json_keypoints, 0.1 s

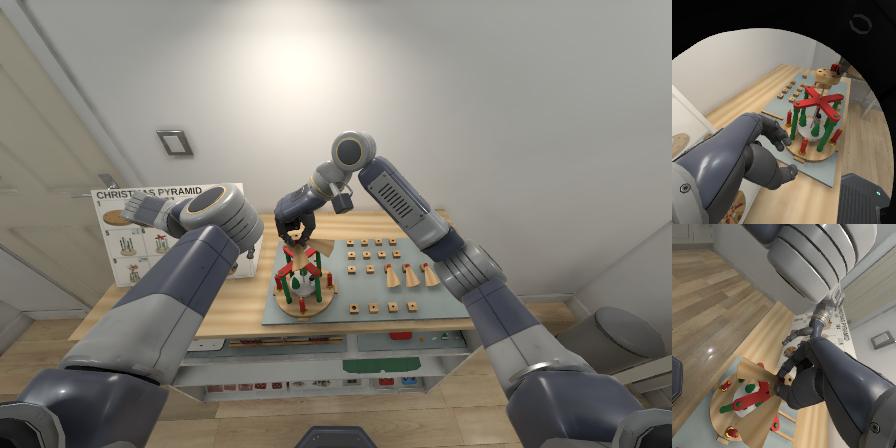R 468 92 253, 0 4 -100, -7 100 4, 0, tips 15 37 123, 18 56 124, 7 45 63, -10 43 56, -22 41 51. L 497 256 152, -43 -44 -79, -72 70 0, 28, tips 15 -25 125, 24 -69 125, 7 -68 126, -10 -40 66, -22 -39 60. Base. Camera 119 1 621, 74 0 -67, 1 -100 0
{"right": {"points": [468.0, 87.1, 373.2, 468.8, 82.4, 252.9, 467.4, 102.4, 253.7], "thumb": [14.5, 36.8, 123.1], "index": [17.6, 55.9, 124.4], "middle": [6.7, 44.9, 62.7], "ring": [-10.5, 42.6, 56.2], "little": [-21.8, 41.5, 51.2]}, "left": {"points": [548.9, 308.9, 246.2, 480.0, 272.6, 151.7, 514.7, 238.9, 151.8], "thumb": [15.2, -25.1, 124.8], "index": [24.2, -68.6, 125.3], "middle": [6.6, -68.3, 125.7], "ring": [-9.6, -40.1, 66.1], "little": [-21.5, -39.4, 59.6]}, "base": [0.0, 0.0, 0.000]}

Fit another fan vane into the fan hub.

{"right": {"points": [468.9, 85.0, 373.6, 470.2, 80.3, 253.2, 466.6, 100.0, 254.1], "thumb": [17.5, 49.8, 119.1], "index": [19.1, 42.5, 118.7], "middle": [6.7, 45.0, 63.1], "ring": [-10.7, 42.8, 55.8], "little": [-21.1, 40.6, 52.0]}, "left": {"points": [548.8, 308.9, 246.2, 479.9, 272.7, 151.7, 514.7, 238.9, 151.8], "thumb": [15.4, -25.2, 124.8], "ring": [-9.7, -40.1, 66.2], "little": [-21.2, -39.4, 59.0]}}
